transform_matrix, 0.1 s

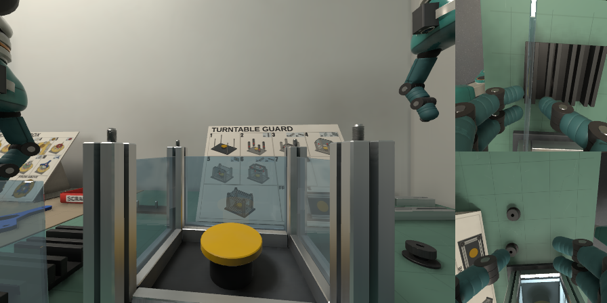R 420 -273 240, 0 -1 -100, -100 0 0, 43, tips 0 -30 145, 12 30 146, -12 30 147. L 330 313 142, 0 0 -100, 100 1 0, 15, tips 0 17 145, 12 -15 146, -12 -15 146. Base. Head 6 0. Camera 191 9 179, 100 10 0, 10 -100 0
right matrix: 0.001 -1.000 -0.004 0.420 -1.000 0.000 -0.007 -0.273 0.007 0.004 -1.000 0.240; gripper: 0.043; thumb: 0.000 -0.030 0.145; index: 0.012 0.030 0.146; middle: -0.012 0.030 0.147
left matrix: -0.007 1.000 0.002 0.330 1.000 0.007 -0.005 0.313 -0.005 0.002 -1.000 0.142; gripper: 0.015; thumb: 0.000 0.017 0.145; index: 0.012 -0.015 0.146; middle: -0.012 -0.015 0.146
base: 0.000 0.000 0.000
head: 0.097 0.002

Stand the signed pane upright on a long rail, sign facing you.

right gripper: 0.044
left matrix: -0.007 1.000 0.003 0.330 1.000 0.007 -0.005 0.313 -0.005 0.003 -1.000 0.138
